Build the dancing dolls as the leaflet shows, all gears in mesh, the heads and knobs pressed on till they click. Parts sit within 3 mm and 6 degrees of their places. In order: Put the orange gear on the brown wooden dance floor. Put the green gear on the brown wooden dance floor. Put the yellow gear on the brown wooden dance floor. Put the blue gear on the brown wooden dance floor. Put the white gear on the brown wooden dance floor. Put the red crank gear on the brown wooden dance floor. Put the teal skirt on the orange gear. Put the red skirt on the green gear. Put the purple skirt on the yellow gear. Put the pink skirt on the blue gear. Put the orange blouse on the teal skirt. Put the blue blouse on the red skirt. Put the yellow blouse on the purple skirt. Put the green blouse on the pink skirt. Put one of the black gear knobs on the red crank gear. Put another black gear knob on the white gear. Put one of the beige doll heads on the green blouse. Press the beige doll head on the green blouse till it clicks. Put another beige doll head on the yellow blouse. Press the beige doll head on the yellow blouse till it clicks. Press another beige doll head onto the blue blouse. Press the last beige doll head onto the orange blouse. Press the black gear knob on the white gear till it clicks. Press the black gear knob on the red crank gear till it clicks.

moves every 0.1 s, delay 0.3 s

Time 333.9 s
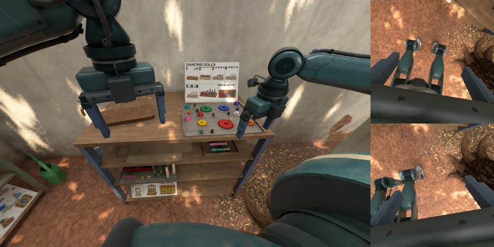C539 R560573327500600500593500537110e622525285 L474547305500600500593500537110e409515275

hold
B503500503
B512498509
B523497519
B535496528
B545495536
B554494542
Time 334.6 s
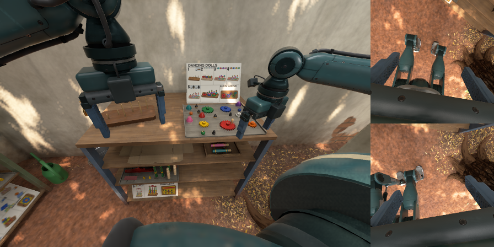C538 R560573328500600500593500537110e621525285 L474547305500600500593500537110e409515275

B560493548
B564493551
B566493553
B565494552
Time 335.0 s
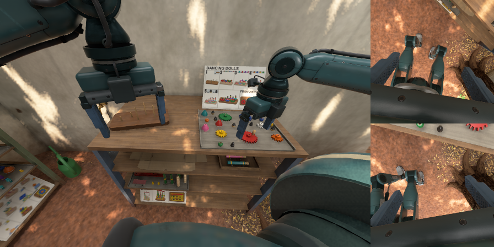C539 R560573328500600500593500537110e621525285 L474547305500600500593500537110e409515275

B563494551
B559494548
B552494542
B543495535
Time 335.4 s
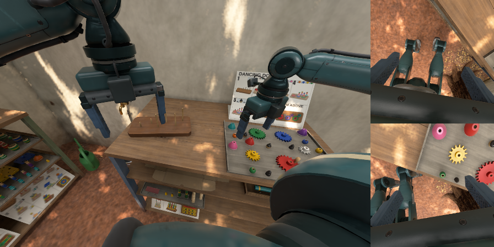C539 R560574327500600500593500537110e623525279 L474547305500600500593500537110e411515273

B533496527
B522497518
B511499509
hold
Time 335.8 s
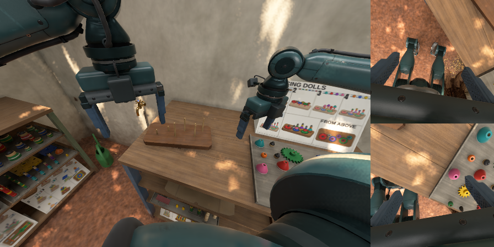C539 R561574327500600499593500537110e622524284 L474548305500600500593500537110e409515274

hold
hold
hold
hold
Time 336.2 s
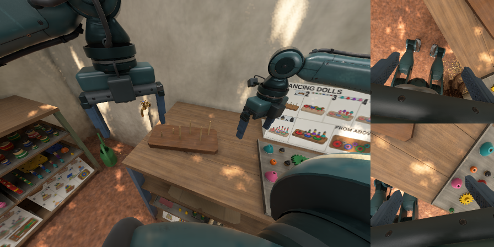C539 R561573328500600500593500537110e622525285 L474547305500600500593500537110e409515275

hold
R503501499e501501497
R506503498500501500496e503500493
R512505496e505496485
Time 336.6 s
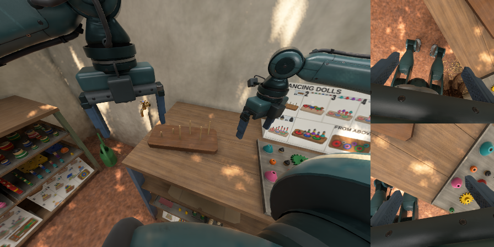C539 R560573328500600500593500537110e622525285 L474547305500600500593500537110e409515275

R519507494500502500494
R527510492500504500500
R534513491500505500494
R540513491500506500500
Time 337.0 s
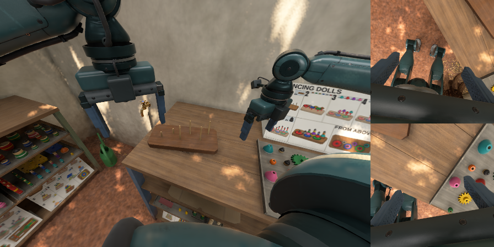C539 R565575326500600500593500536103e623522278 L474547305500600500593500537110e409515275

R544513490500507499494
R546515489500508499500
R546517489500509500494
R546518487500510500500
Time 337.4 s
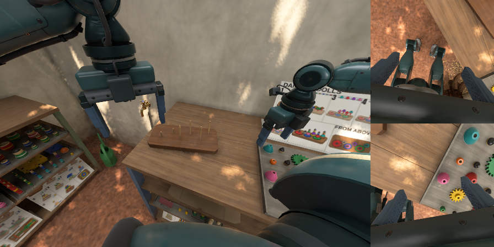C539 R582581322500600500596500527091e623512261 L474547305500600500593500537110e409515275

R545517486500510499494
R544514485499510499500
R545511484500511500494
R545510480500511500500
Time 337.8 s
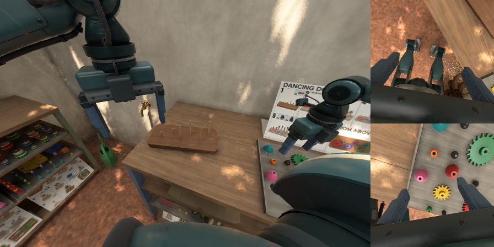C539 R601588316500600500599500514079e621508248 L474547305500600500593500537110e409515275

R543509476500511499494
R541509475500511499500
R540508475500511499494
R539507473500510500500
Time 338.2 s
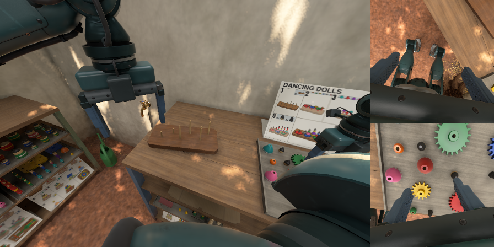C539 R620593307500600500600500497067e619507239 L474547305500600500593500537110e409515275

R538506470499510500495
R537505468499510500500
R537504467500509499494
R536503466500509499500
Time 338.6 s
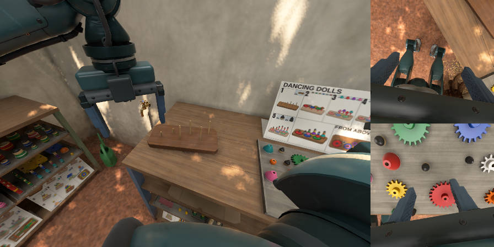C539 R635596297499600500599501484056e618507233 L474547305500600500593500537110e409515275

R535502465500508500494
R533501466500507500500e496493497
R532502467500506500497e496485506
R530501470499505499500
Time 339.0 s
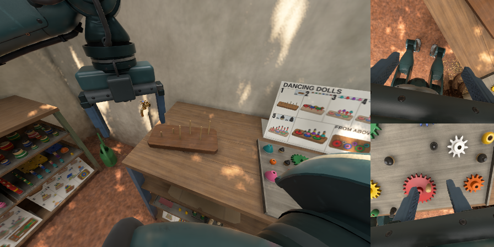C539 R652598280499600500595501469044e615510224 L474547305500600500593500537110e409515275

R525501475499504499500e500502499
R521506479
R516512485
R510516492
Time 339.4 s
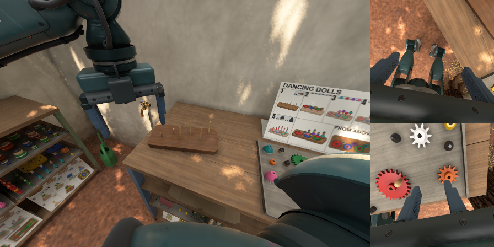C539 R664599267500600500592500462041e614508224 L474548305500600500593500537110e409515275

R505516496
R501511499
R500506501
R500503501
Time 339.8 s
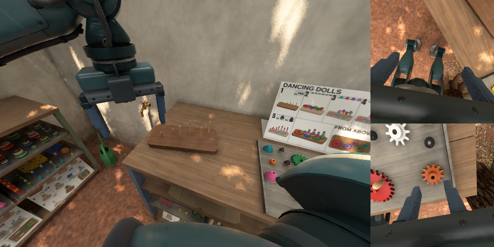C539 R669604263500600500592500461041e616511224 L474547305500600500593500537110e409515275

hold
hold
R500503500500500500503
R500507499500500500497
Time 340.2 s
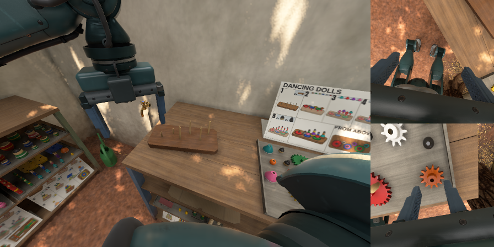C539 R669606263500600499592500461041e617513224 L474547305500600500593500537110e409515275

R500511500
R501513501
R501513501501500500500
R500513500501500500497
R499513499
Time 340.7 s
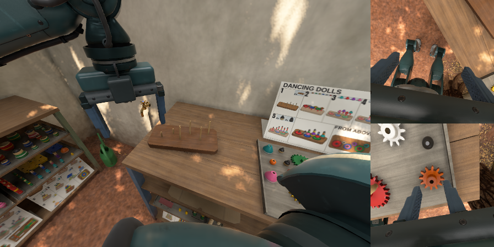C539 R669610263500600499592500461038e619515225 L474547305500600500593500537110e409515275

R499513500
R500510500
R500507500
Re501499504
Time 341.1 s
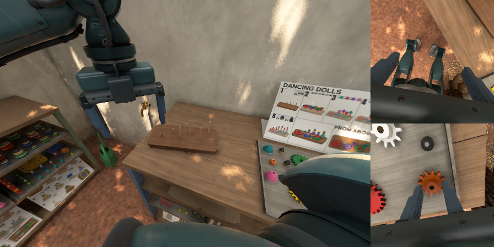C539 R669615263500600500592500461035e620519225 L474547305500600500593500537110e409515275

hold
hold
R500500500500499500494
R500500500
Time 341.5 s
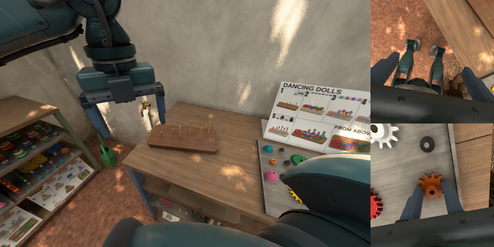C539 R669618263500600500592500461035e620519226 L474547305500600500593500537110e409515275

R500500500500500500494
R500500500500500500494
R500500500500500500494
R500500500500500500494
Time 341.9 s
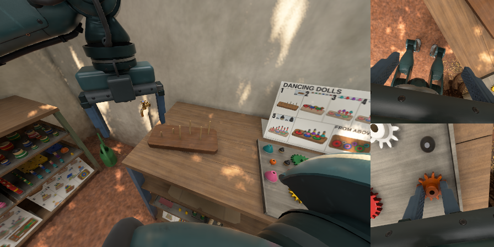C539 R669618263500600500592500462026e620519226 L474547305500600500593500537110e409515275

hold
hold
R500500500500500500494
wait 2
R500497500
R500493500
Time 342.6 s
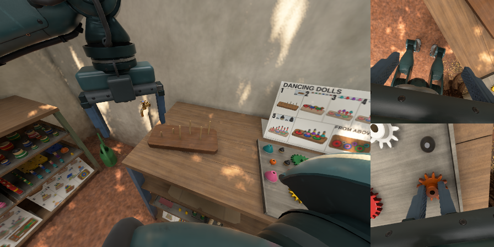C539 R669618263500600500592500462021e620519226 L474547305500600500593500537110e409515275

R500486500
R500479501500499500500
R498473502
R494469505500498500500
R487470511500498500500
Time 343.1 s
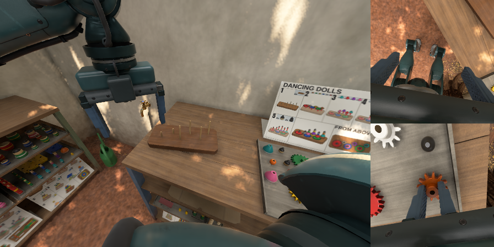C539 R669615263500600500592500462021e619517226 L474547305500600500593500537110e409515275

R482474517500498500500
R476480525500497501500e493480507
R471484531500497501500
R469488535500497500500e495481516
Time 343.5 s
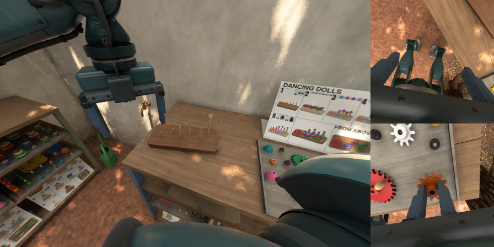C539 R666601267501600500593499465021e615508225 L474547305500600500593500537110e409515275

R468491536501496500500
R467493536500496501500
R467494536500496501500
R467493535500496500500
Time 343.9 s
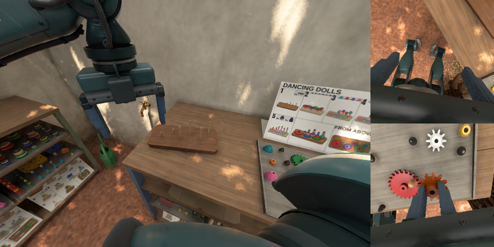C539 R655595278500600500595499468021e613502229 L474548305500600500593500537110e409515275

R468492534501496500500
R467493534501495500500e499493520
R467494532500495501500
R466493533500495501500
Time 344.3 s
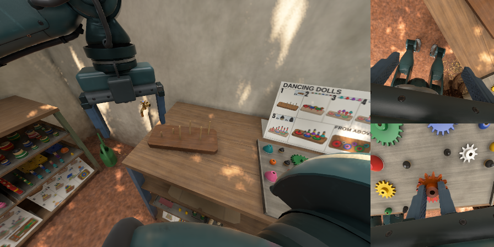C539 R641592294500600499597500474021e613497237 L474548305500600500593500537110e409515275

R465493533500495500500
R465493533500496500500
R464494532500496500500
R463493532501495501500e500499527
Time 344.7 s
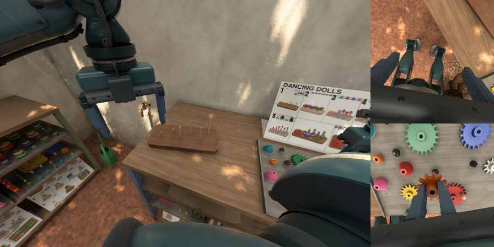C539 R625588310500600500598500482021e613495248 L474547305500600500593500537110e409515275

R462493532501495501500
R461494532500495500500
R462497530500495500500
R462497530500495501500
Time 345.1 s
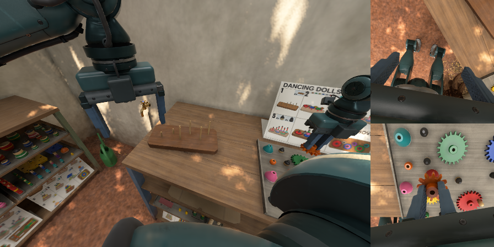C539 R610586324500600500599500489021e613495260 L474548305500600500593500537110e409515275

R462497529501496501500e495507532
R461498526501496500500
R460499523500496500500
R460499523500496501500e486503533
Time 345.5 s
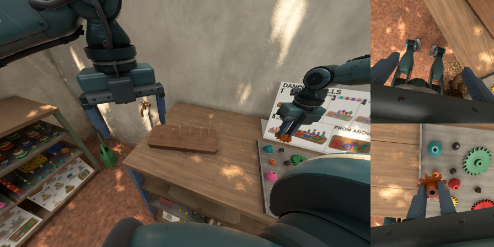C539 R595584336500600499600500495021e613498271 L474548305500600500593500537110e409515275

R459500523501496501500
R458500522501496500500
R457499522501496500500
R456499522500496501500
